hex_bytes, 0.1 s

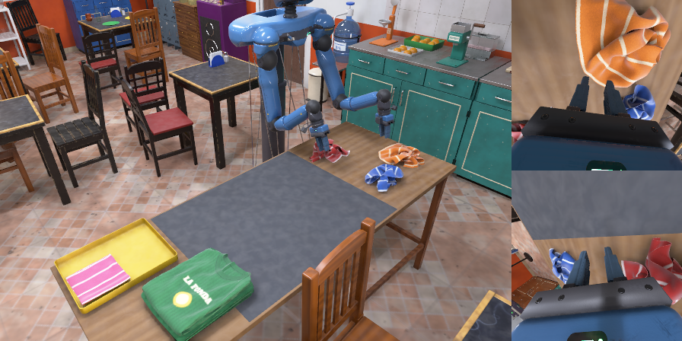R 322 1040 1734, 27 91 -32, -58 42 70, 30. L 686 1063 1902, 13 98 -16, 40 -20 -89, 30. Base. Camera 1981, -2 56 83, 100 3 0

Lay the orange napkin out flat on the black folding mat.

800800800800800800AE8800800800800800800AE3808829800
